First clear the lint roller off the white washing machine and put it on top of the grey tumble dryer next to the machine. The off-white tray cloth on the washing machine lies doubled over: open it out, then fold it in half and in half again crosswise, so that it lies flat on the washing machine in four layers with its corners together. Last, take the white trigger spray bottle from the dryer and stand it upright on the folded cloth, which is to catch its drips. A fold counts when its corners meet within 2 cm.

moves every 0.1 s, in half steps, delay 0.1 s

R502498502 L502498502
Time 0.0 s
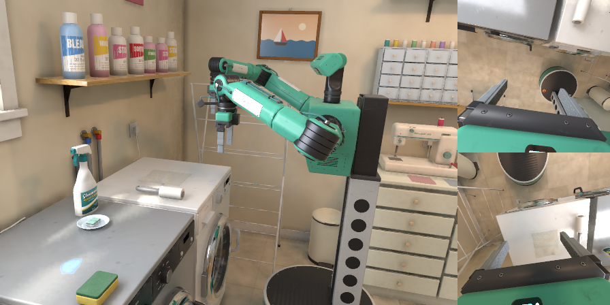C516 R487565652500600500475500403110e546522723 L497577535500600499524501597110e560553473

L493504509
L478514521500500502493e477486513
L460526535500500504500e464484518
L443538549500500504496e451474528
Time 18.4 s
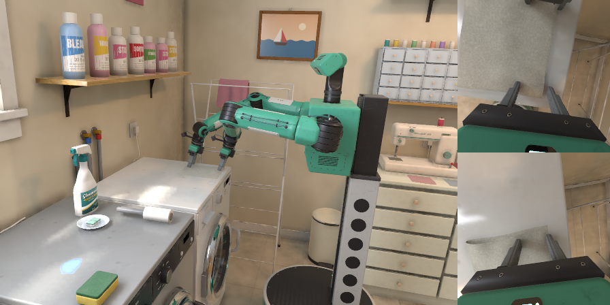C516 R451651704476597505523500597053e542562740 L495650697473596506525501597058e505560608

hold
hold
hold
hold
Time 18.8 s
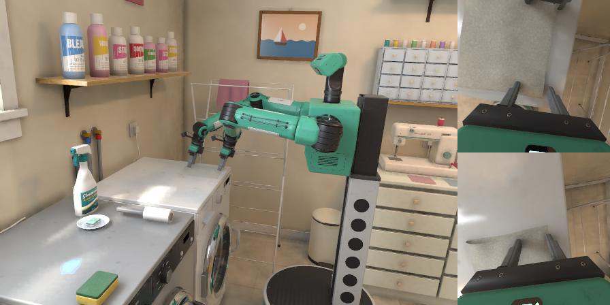C516 R451651704476597505522500597053e542562740 L495650697473596506525501597058e505560608

R502504498502502498496 L501506494502500500491
R502504496502502498486 L499504490502500500481
R499504492 L499504488
R499502490502500500500 L499504488
hold
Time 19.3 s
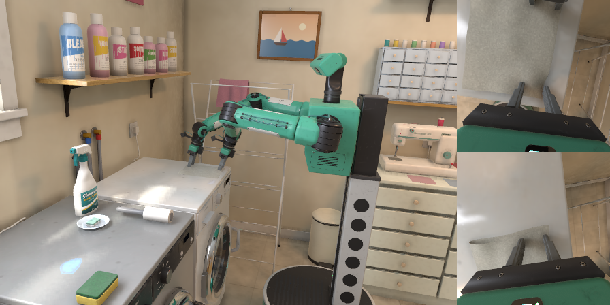C516 R451651704477597506523500597039e542562739 L495650696473596506525501597040e505560607

R501502494504500500497 L499504494504500498500
R502500496512500497496 L502502496514500496500
R502498496521500494500 L501500494521500494497
R501496494527500493500 L501498494525500493496
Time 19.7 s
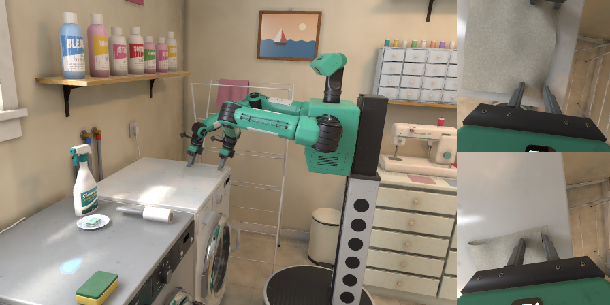C516 R451651703477597509523496597036e540561737 L494650695474596510525497597039e503560603

R501494494527500493500 L501498494527500493500
R501496494527500493500 L501498494527500493500
R502498496518500496500 L502500496517500494500
Re492498481 L502504498508500497500
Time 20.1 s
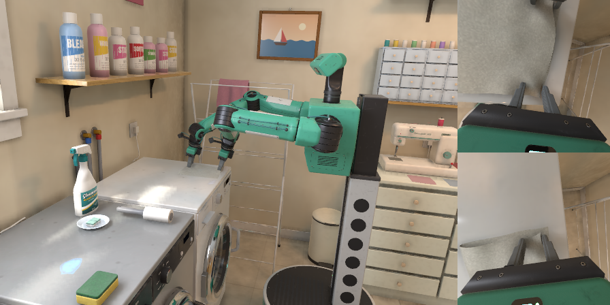C516 R451649702482594528522476595035e536559728 L494649694478593528524477594035e499562592

L502504500
R504502502
hold
R502502500
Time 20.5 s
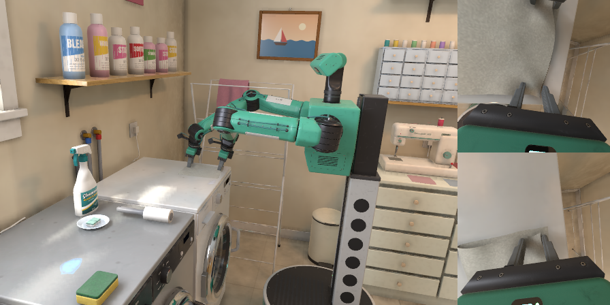C516 R451649702482594530522474594035e535557726 L494648694479593531524474593035e499562590

hold
R502498500500500500500 L502498500500500500500
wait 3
L502500498
hold
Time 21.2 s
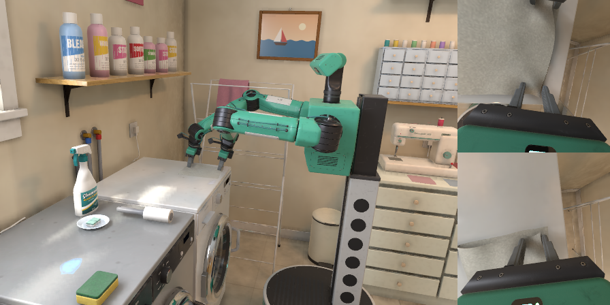C516 R451649702482594530522474594035e535557726 L494648694479593531524474594035e499562590

R502500500504500500500 L502500498504500500500
R502502500510500497497 L500504498510500497497
R502500496518500496500 L500502496517500494500
R499498494525500493497e481524456 L499502492523500493497
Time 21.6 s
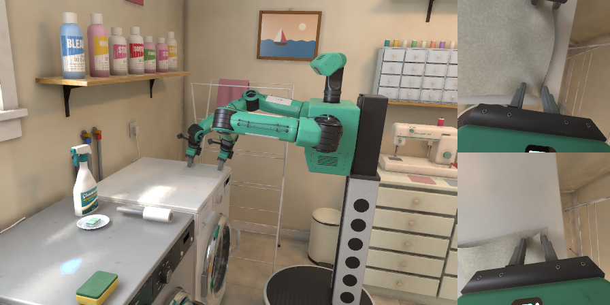C516 R451649702484592534522469593032e534557724 L494648694480591535524469592032e498563589

R499498494527500493500 L499502492527500493500
R501498492527500493497 L501502492527500493497
R501500492527500493500e482530448 L501502492525500493500
R501498492527500493500e485544455 L501502492525500493500e497534454
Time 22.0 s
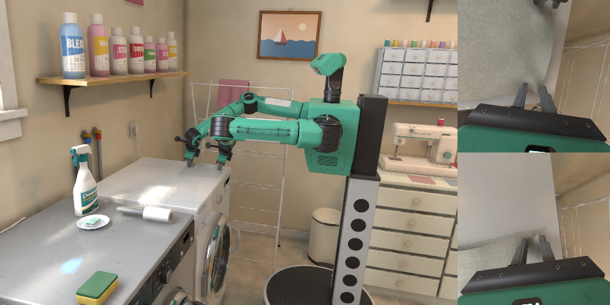C516 R450648701488584552519450585026e531560715 L494647693485584553522451584027e496568577

R501500494520500496500 L501504494520500496500e498526466
hold
hold
hold
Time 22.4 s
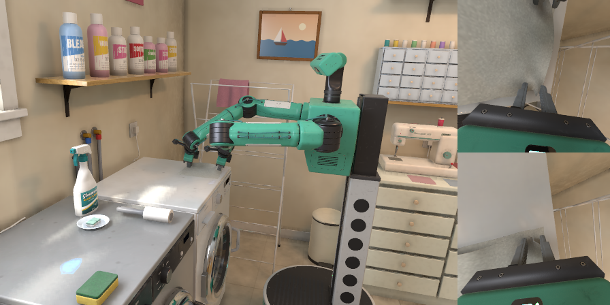C516 R450648700490578562518441578026e529564709 L493647692487577562520441578027e495573570

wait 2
L502508498
hold
R502504500500500500490 L502508498500500498490
R502506500 L500510498
R500506502500500500491 L500506502500500500492
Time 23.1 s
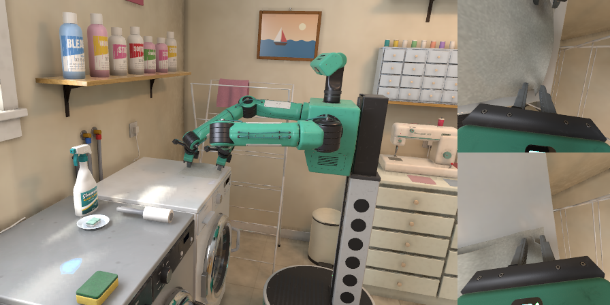C516 R450648700490578562518440578018e529565709 L493647692487577562520441578017e495573570

L500506502
R502500504500500500492 L502502504498500500495
R502500504 L502504502
L502506500
